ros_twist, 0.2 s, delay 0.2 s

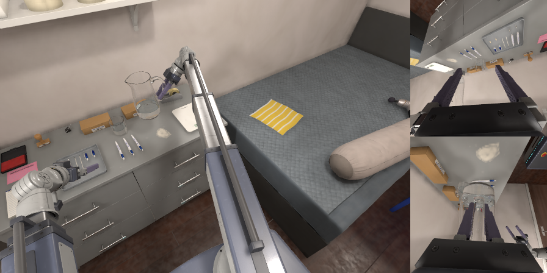R 860 -315 242, 7 69 -72, -100 10 0, 21. L 617 95 245, 63 -32 -71, 45 89 0, 80. Camera 29 -44 875, 56 -37 -74, -55 -84 0

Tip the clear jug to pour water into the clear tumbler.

right_twist: {linear: {x: -0.003, y: -0.003, z: 0.017}, angular: {x: 0.14, y: 0.01, z: -0.02}}
right_gripper: {position: 0.000}
left_twist: {linear: {x: 0.000, y: 0.000, z: 0.000}, angular: {x: 0.00, y: 0.00, z: 0.00}}
left_gripper: {position: 0.080}
